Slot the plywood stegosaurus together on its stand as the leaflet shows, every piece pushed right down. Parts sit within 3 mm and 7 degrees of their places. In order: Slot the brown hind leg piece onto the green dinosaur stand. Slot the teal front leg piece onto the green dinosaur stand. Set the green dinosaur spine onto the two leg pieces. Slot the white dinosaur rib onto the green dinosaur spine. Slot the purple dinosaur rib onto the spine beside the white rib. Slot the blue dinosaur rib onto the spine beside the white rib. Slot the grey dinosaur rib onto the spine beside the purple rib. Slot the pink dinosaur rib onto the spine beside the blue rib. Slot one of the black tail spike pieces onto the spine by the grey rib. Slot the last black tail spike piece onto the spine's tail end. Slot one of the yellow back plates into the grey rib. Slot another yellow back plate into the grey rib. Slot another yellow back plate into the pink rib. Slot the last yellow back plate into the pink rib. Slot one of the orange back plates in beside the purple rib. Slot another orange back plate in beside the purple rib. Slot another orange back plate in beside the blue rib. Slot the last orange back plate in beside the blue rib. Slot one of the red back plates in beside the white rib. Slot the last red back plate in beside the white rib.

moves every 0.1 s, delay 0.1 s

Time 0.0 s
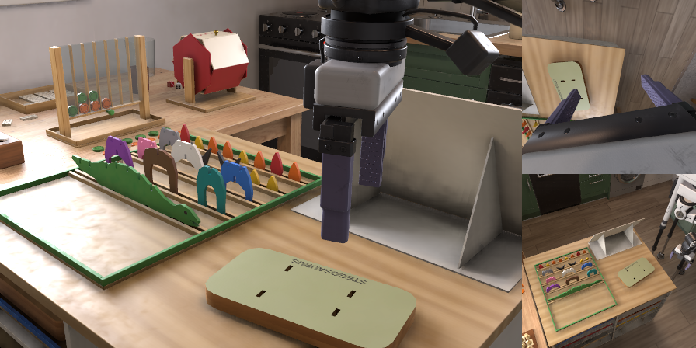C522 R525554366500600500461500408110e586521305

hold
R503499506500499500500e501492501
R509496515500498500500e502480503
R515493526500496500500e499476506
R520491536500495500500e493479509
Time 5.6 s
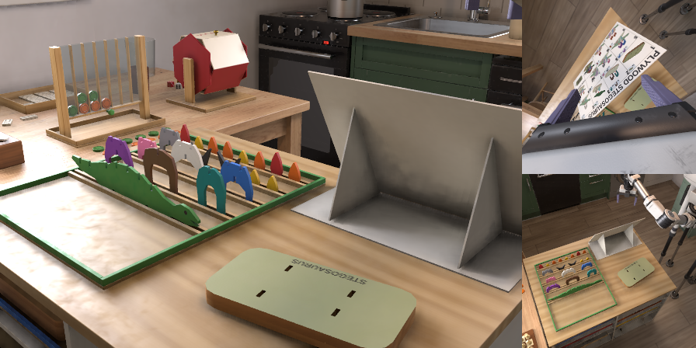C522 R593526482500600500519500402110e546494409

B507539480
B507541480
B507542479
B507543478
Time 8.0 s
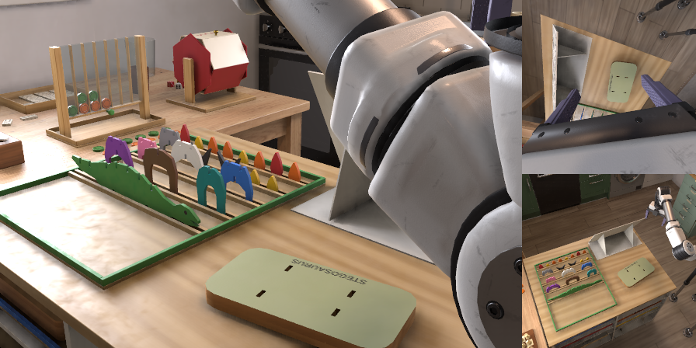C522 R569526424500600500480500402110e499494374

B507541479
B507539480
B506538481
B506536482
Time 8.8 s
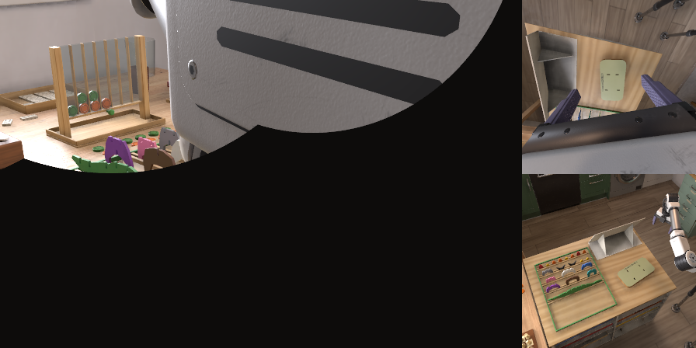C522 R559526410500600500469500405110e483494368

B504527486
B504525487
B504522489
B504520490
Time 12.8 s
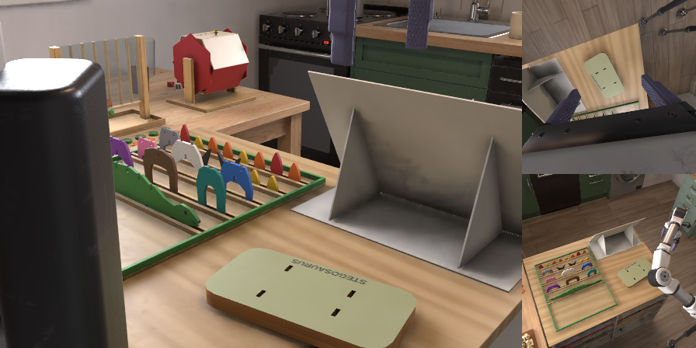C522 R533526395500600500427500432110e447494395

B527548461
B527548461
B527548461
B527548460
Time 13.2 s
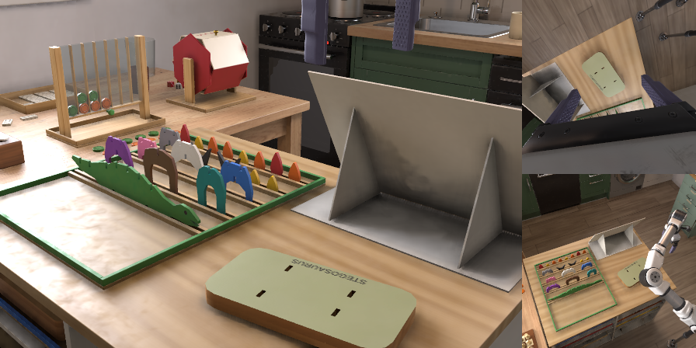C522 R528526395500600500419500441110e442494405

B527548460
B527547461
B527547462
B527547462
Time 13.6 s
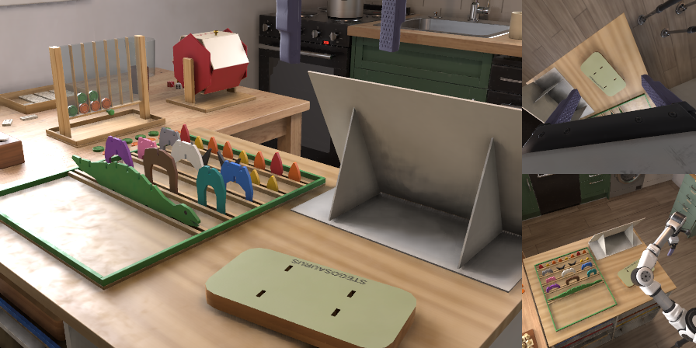C522 R524526395500600500413500450110e439494415

B526546462
B525545462
B525545463
B525544464
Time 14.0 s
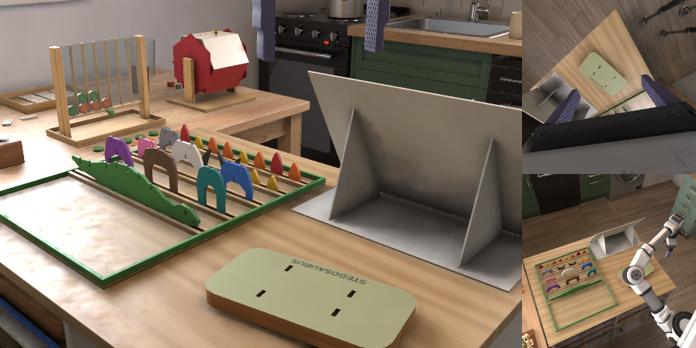C522 R519526396500600500408500460110e437494425

B524543466
B523541466
B522540467
B522539468
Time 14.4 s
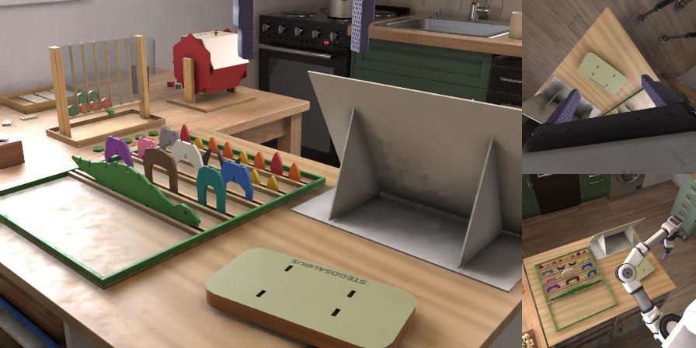C522 R515526397500600500405500469110e436494434

B521537470
B520536471
B519534472
B518532474
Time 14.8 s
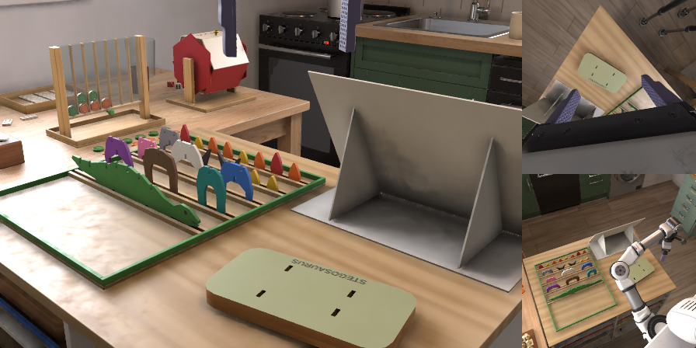C522 R511526399500600500402500478110e437494442

B516530475
B515528477
B514527478
B514525480
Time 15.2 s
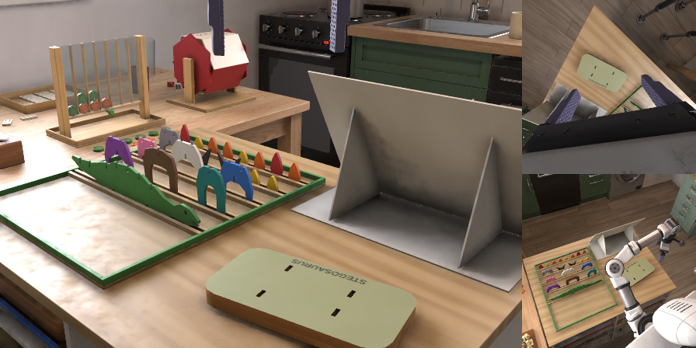C522 R509526400500600500401500485110e437494449

B512522482
B511520484
B509518486
B508516487
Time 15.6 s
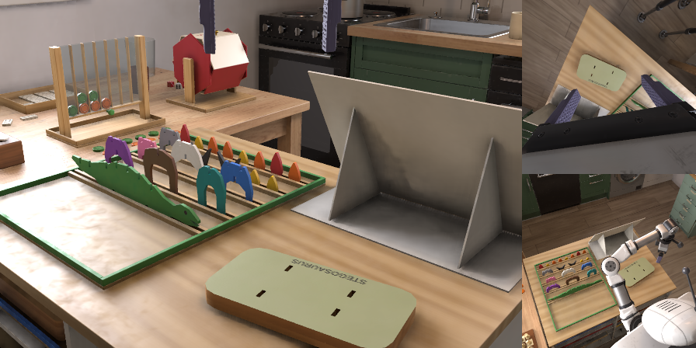C522 R507526401500600500400500490110e438494454

B507513489
B506510491
B505508494
B503506496
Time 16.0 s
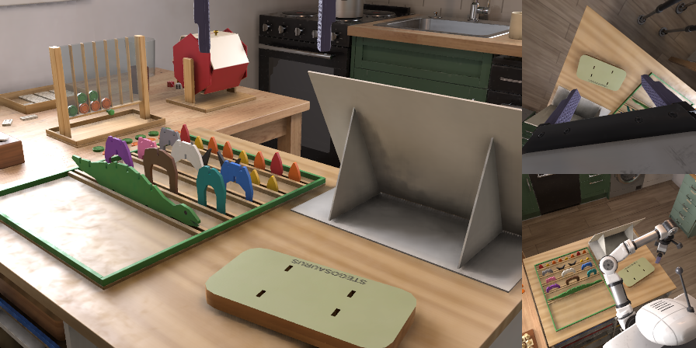C522 R506526402500600500400500494110e439494457

B502504497
hold
hold
hold
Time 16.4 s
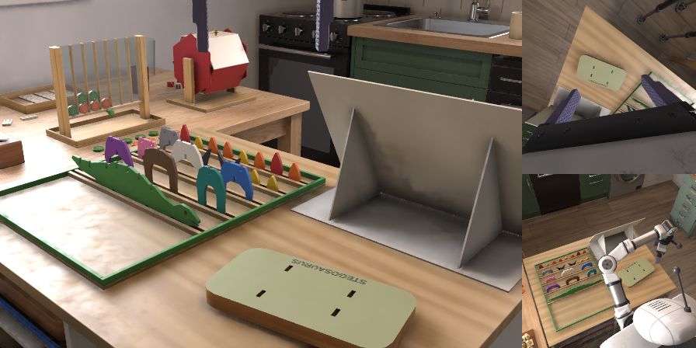C522 R505526402500600500400500495110e439494458

hold
hold
B505504500
B514512500
B525522499
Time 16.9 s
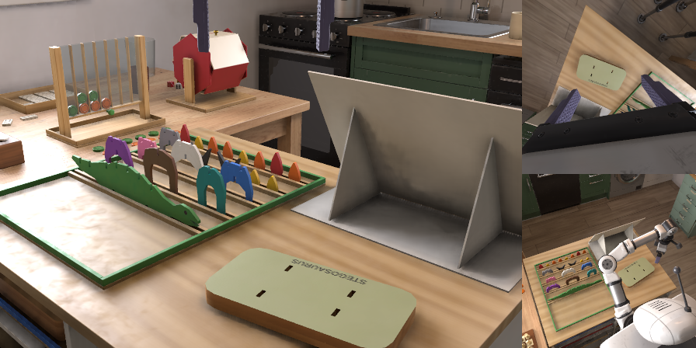C522 R505526403500600500400500495110e439494458

B534530499
B540535499
B542536499
B540534499
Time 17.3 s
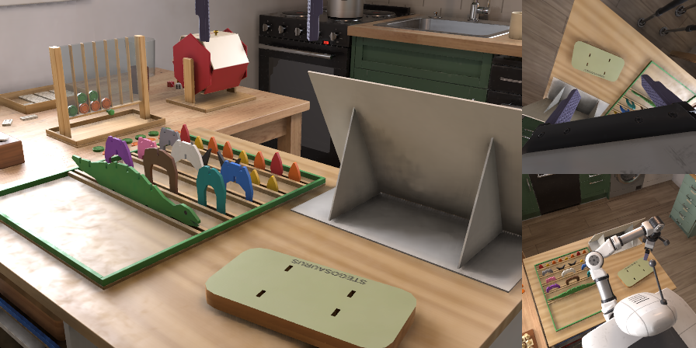C522 R504526422500600500400500495110e438494475

B534529499
B525521499
B513511499
hold
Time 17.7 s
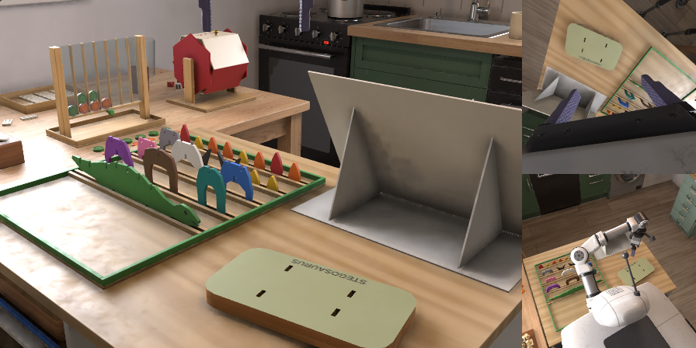C522 R503527439500600499400500495110e437494493

hold
hold
hold
hold
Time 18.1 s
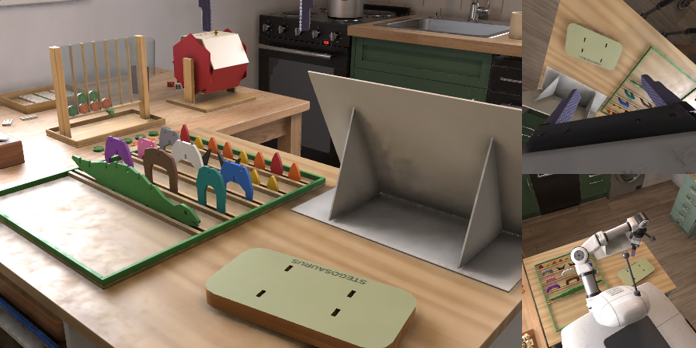C522 R503526438500600500400500495110e437494494

hold
R499500501500500500460
R496503508500498500460
R491505517500496500460
R484508530500493500500
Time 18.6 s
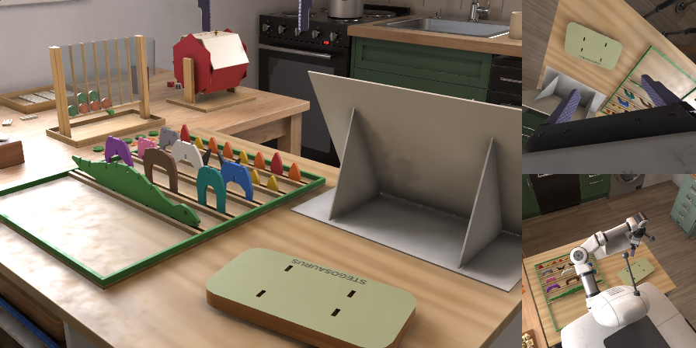C522 R502527439500600500400500494110e436494495

R479510540500490500460
R476512546500489500460
R476513546500489500460
R475516545500488501460
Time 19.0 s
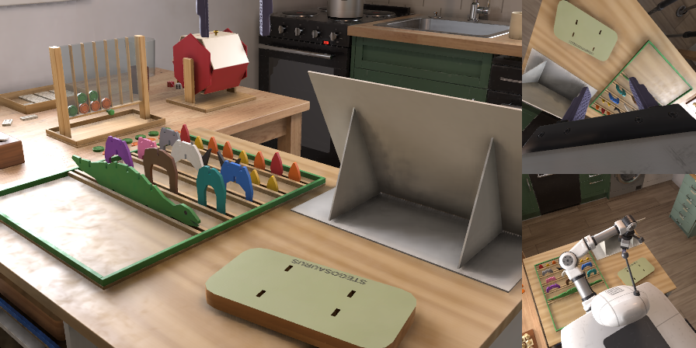C522 R494531454501600500402501482064e424496506

R474518545500488501471
R474519545500489501500
R474519545500489500500
R475521545500489500500
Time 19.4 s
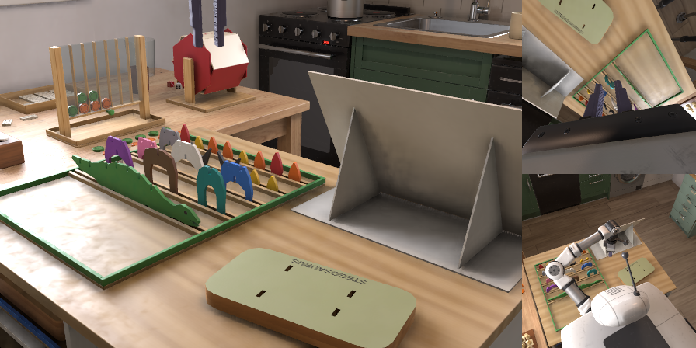C522 R484538473500600499406500466021e407501515

R475522545500489500500
R475523545500489501500
R476524544500489501500
R477526543500489500500
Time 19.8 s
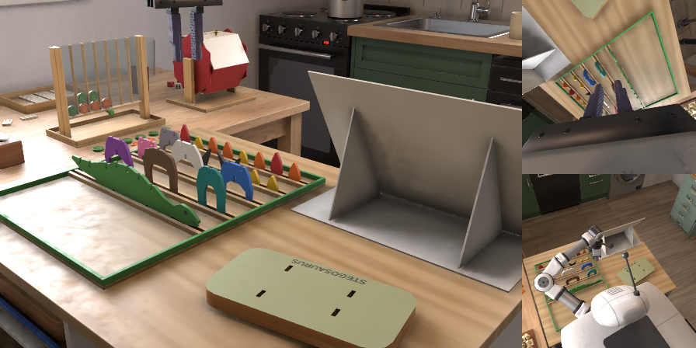C522 R473547491501600499413500452021e390507521

R478528541500490500500
R478531540501490500500
R479534538501491500500
R480537536500491500500
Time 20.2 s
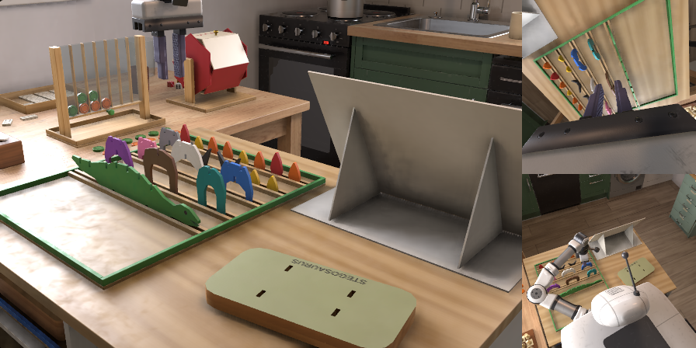C522 R464558508501600499421500439021e376515523

R481539533500491500500
R484542529500492500500
R486543525501494500500
R490542519501496500500
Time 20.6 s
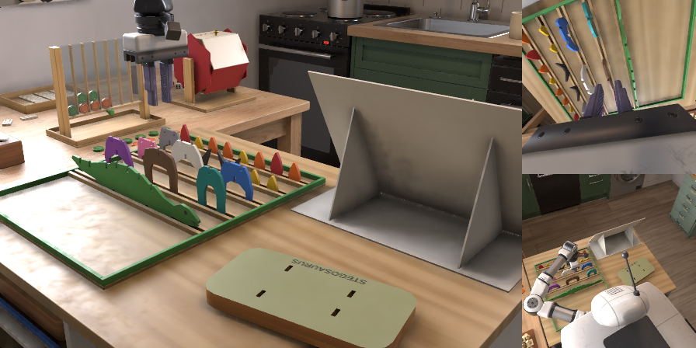C522 R456575522501600499429500430021e366523523

R493539514500497500500
R496531507
R499523503
R500513500
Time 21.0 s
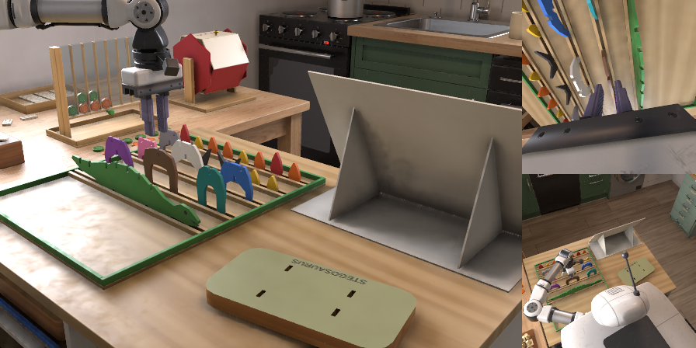C522 R453591528501600499432500426021e362531523

R501506500
hold
hold
hold
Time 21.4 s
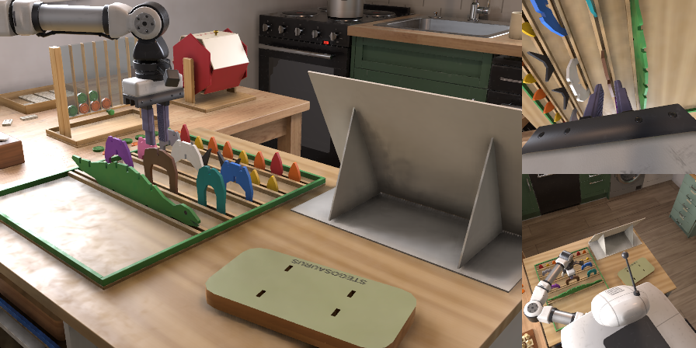C522 R453594528501600499432500427021e362533523

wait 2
R503505495503500498500
R506511491505500495500
R506517491504500496500
R503520496502500498500
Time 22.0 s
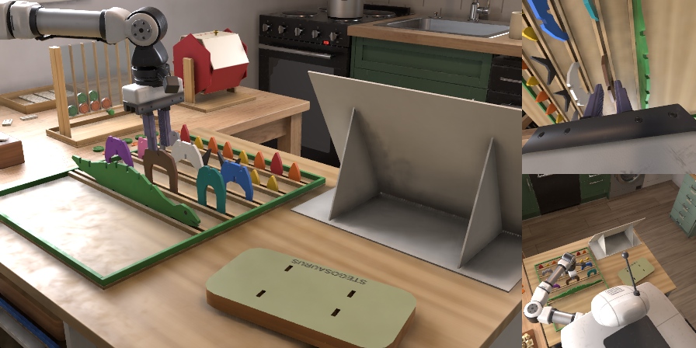C522 R454597526505600504432506427021e362534523

R502520498
R501517499500500499496
R501511500
R500505500
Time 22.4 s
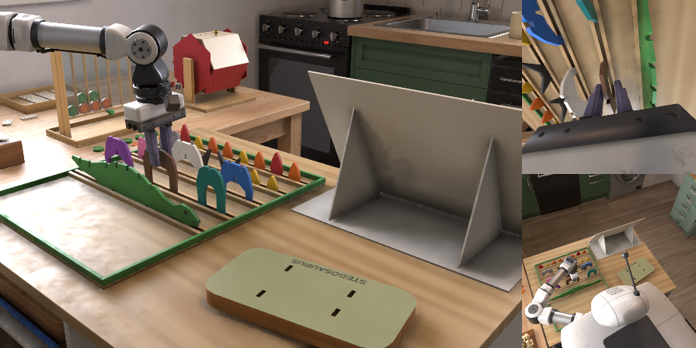C522 R455604525506600504432507427021e362538523

R500502500500499500506
hold
R500500500500500500500
R500500500500501500483
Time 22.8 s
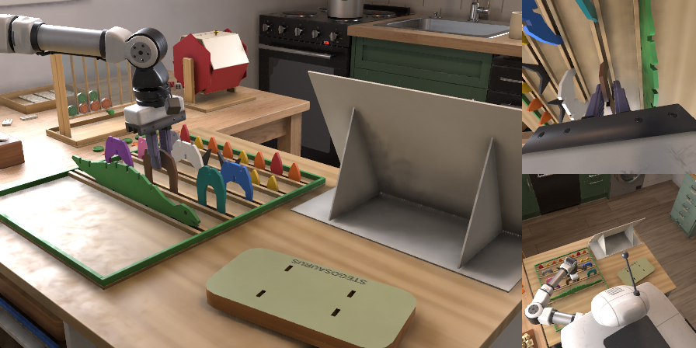C522 R455605525506600505433507426017e362539523

hold
hold
hold
R500498501
R500490501e501498500
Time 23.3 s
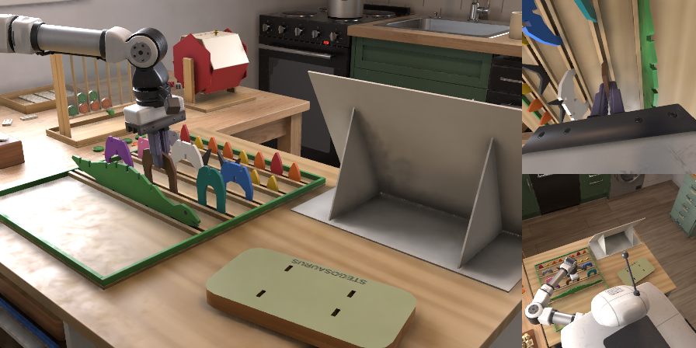C522 R455605525506600504432507427005e362539523

R500479501e499493500
R502466498e501485501
R504457494500503500500
R510455484500507501500
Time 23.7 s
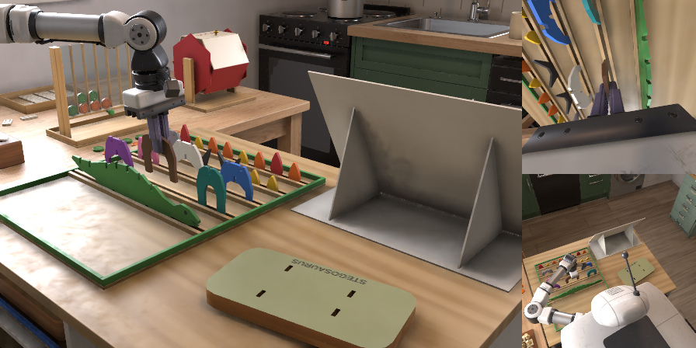C522 R455595525506600505432508427005e361536523

R516459473500512501500
R523469463499516501500
R525478458499519501500
R526487456499519501500
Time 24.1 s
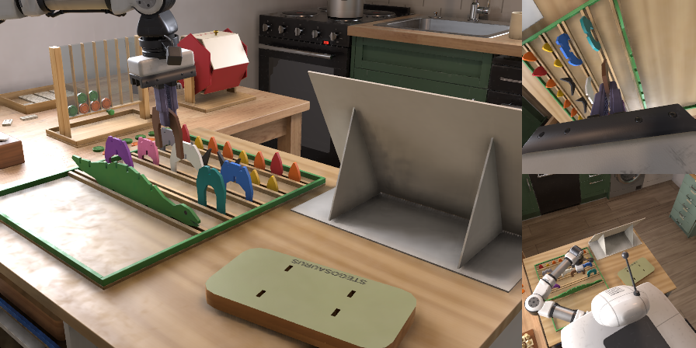C522 R463580513506600503420506440005e369527524

R526491455499519501500
R526496455499519501500
R525500455500520501500
R526503456500520500500
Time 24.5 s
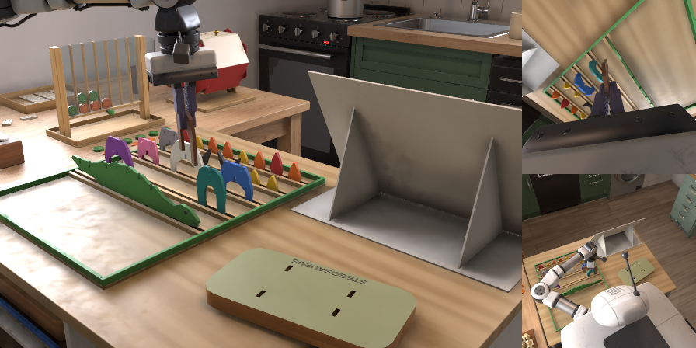C522 R474577495505600501407505465005e384524525

R527504457500519500500e544504494
R527505457499519501500e545506492
R527506457500519501500e546504489
R527508457500519501500e546503486
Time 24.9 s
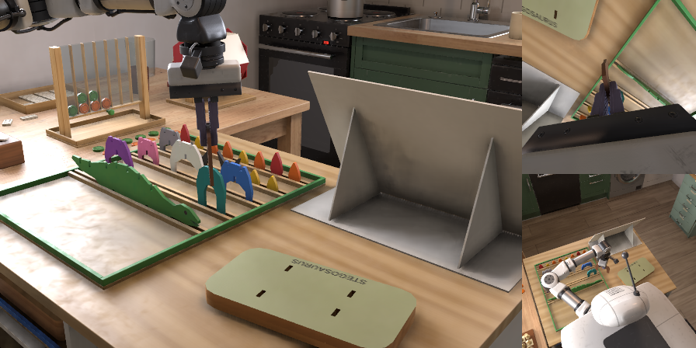C522 R485578477503600499400503492005e402525523

R526510456500519500500e546505483
R525512456500519501500
R524512457500519500500
R525513458500519500500
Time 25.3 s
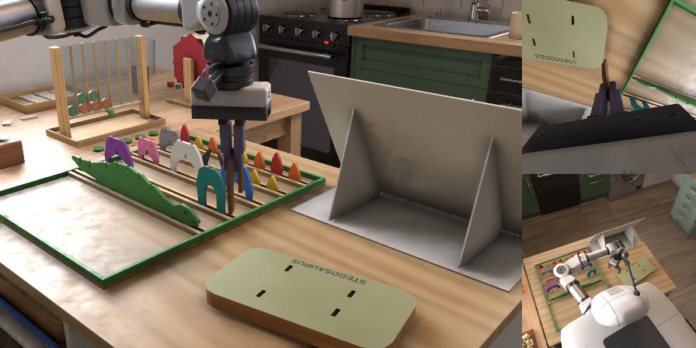C522 R495583459501600499402502519005e421526516

R526514459500519500500
R525516461500518501500
R522517465501516501500
R516517474501511500500
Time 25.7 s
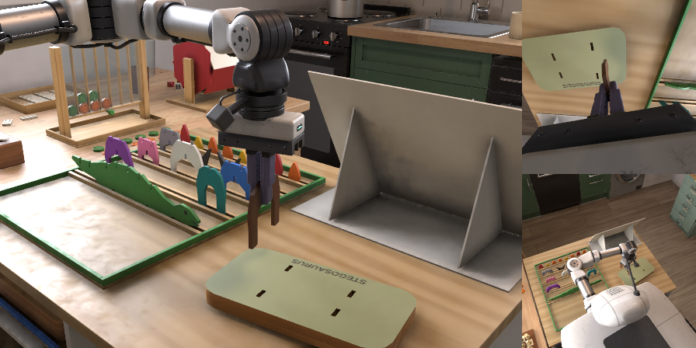C522 R506589442500600499410500544005e438529506

R511516483500507499500
R505512492
R502507497
R500504500500500500500
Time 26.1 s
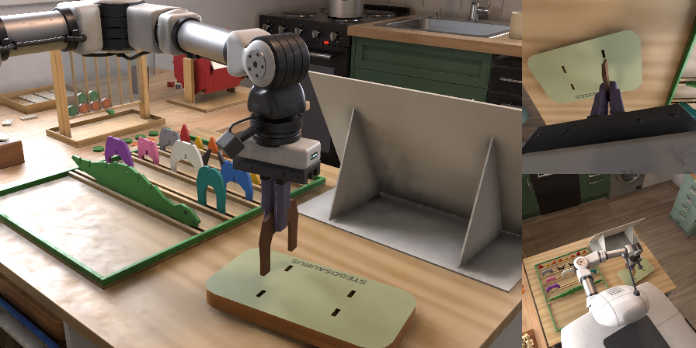C522 R510595436500600500414501552005e445532500

hold
hold
R500500500
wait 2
R498501495499500501500
R497503490
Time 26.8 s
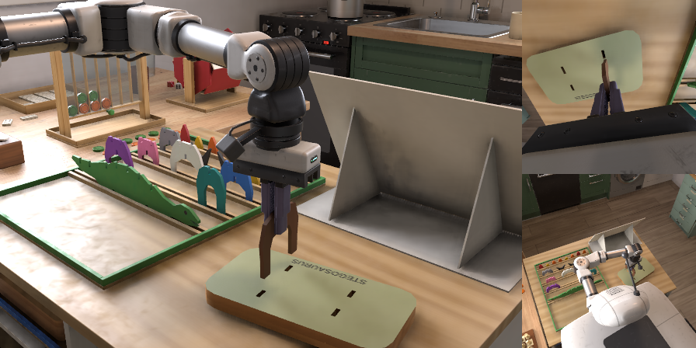C522 R510596436500600500415500552005e445533500

R496505490499501501500
R497505493499501501500
R498503496
hold
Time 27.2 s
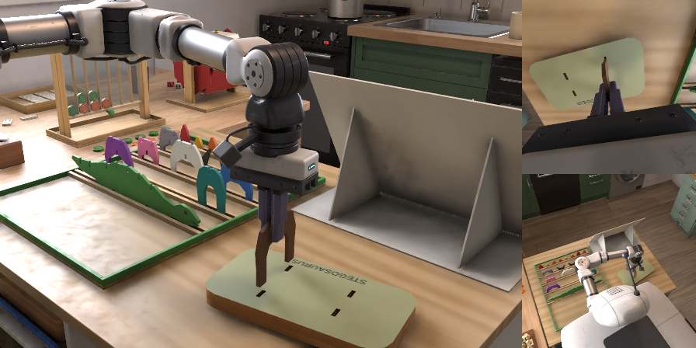C522 R509597433499600498415500553005e446534499

R500501499
hold
hold
hold
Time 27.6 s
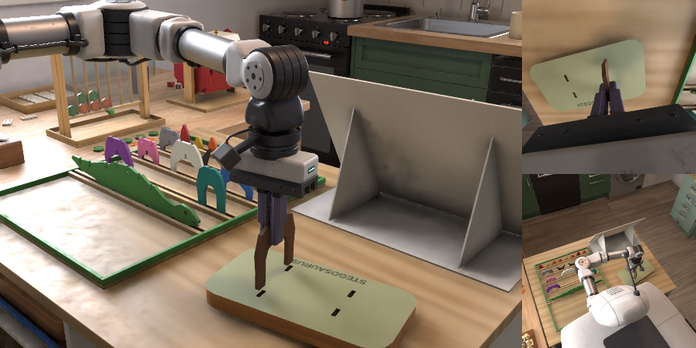C522 R508598432499600498415500553005e447534498

R500501500498500497500
R499503500497499495500
R498504501497499495500
R498505501497500496500
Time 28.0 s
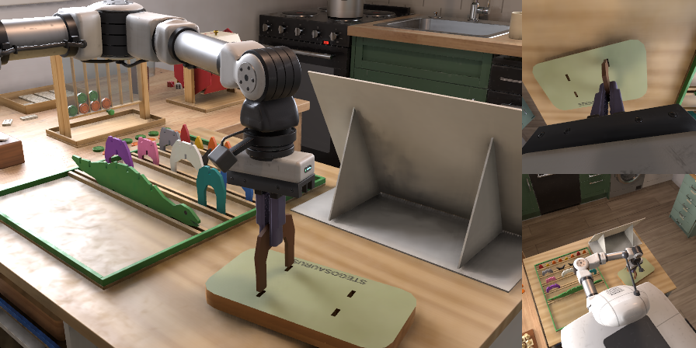C522 R508598432503600495415505552005e445535500

R499504500
R500504500499500499500
R499502501
R498501502
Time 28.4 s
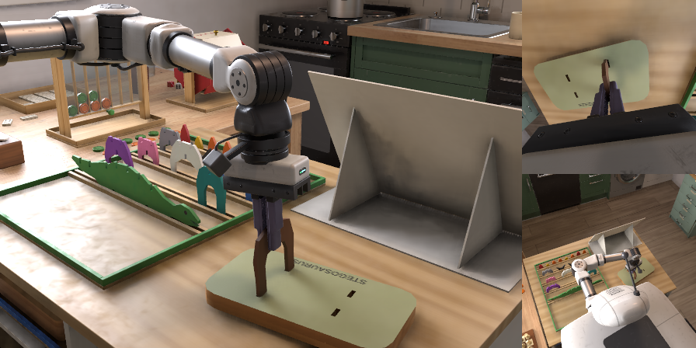C522 R508600432506600493415509552005e443537502

R498500502501500501500
R498500501
R499500500502500503500
R499500500502500504500
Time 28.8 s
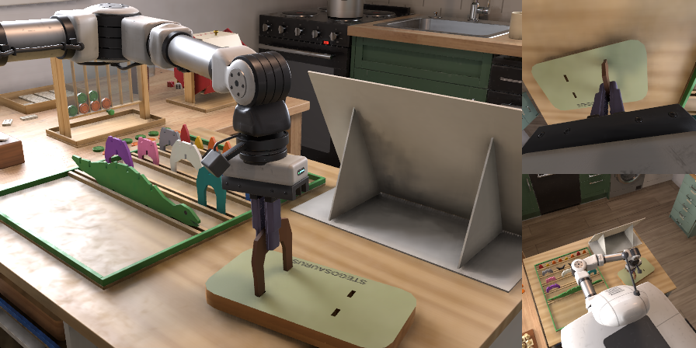C522 R507600433506600494415508552005e442537502

R501501499503500505500
R502502498503499505500
R502503498
R501504499
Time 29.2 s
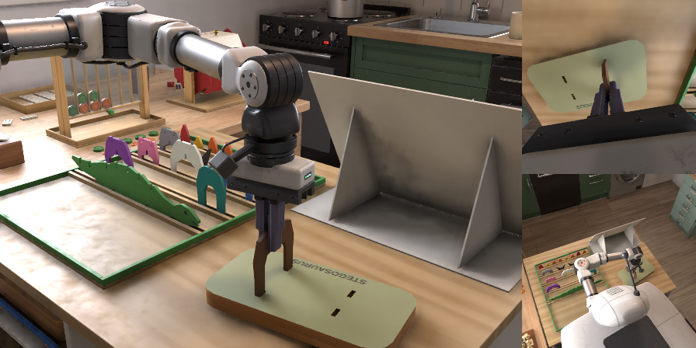C522 R508600432500600498415501552005e446536499

R501504500
hold
R500504500500500501500
hold
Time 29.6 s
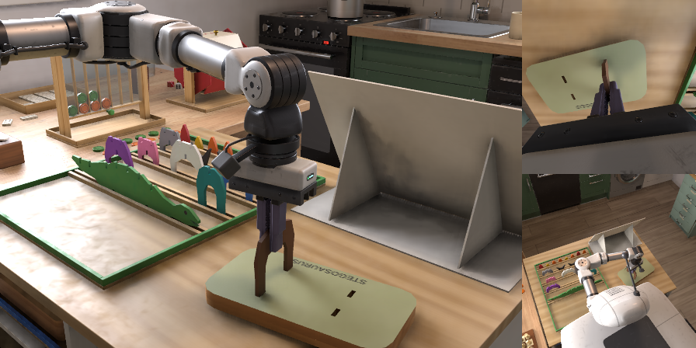C522 R508600432499600498415500552005e446536499

R500504500
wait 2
R500505500
R500504500
R500504499
R499504499
R499504500
R499504501
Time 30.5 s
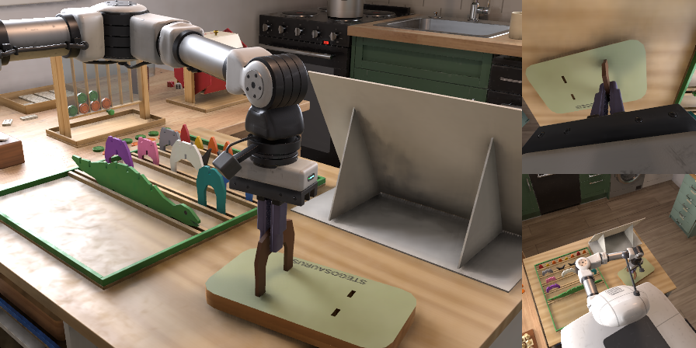C522 R508600432499600498415500552005e447535498

hold
hold
R501503501
R501504500
hold
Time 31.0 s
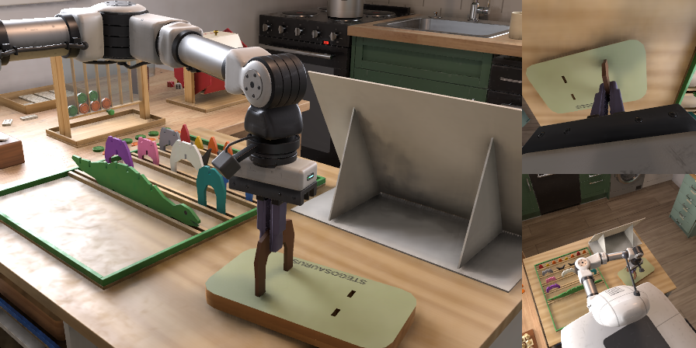C522 R508600432499600498415500552005e446536499

R501504499
R501503498
R500503498
R499504498
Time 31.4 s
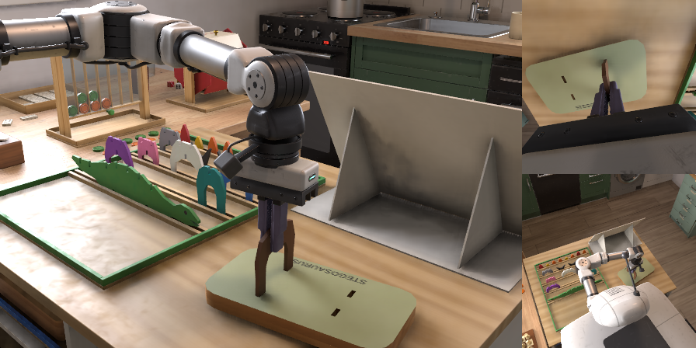C522 R509600432498600498415499552005e447535498

R500502499
R500502499
R500502500499500500500
R500502500500500499500
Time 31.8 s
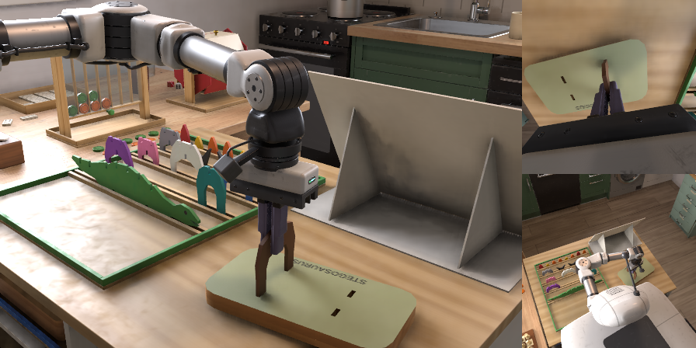C522 R509601432499600499414499552005e447536498

R500502500501500500500
R501502500501500500500
R501503500
R500503500
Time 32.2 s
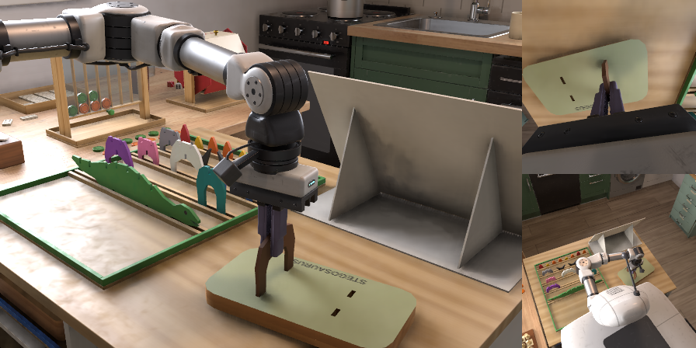C522 R509602432499600500415499552005e447536498

R500504500
R500504500500500500500
R500503500
R500503500
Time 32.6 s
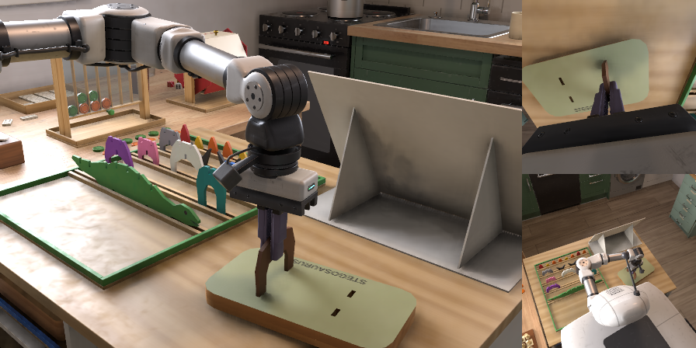C522 R509604432499600500414499552005e447537498

R500504500
R500505500500500501500
hold
R499505500500500501500
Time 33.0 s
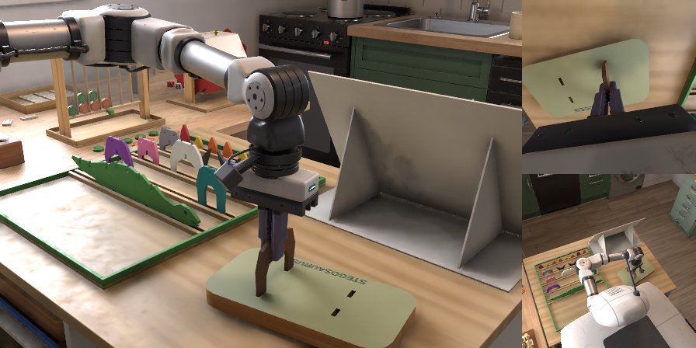C522 R509604432498600499415499552005e447537497

R499504500499500501500
hold
hold
R500500500500500500500
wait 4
R500500500500500500516
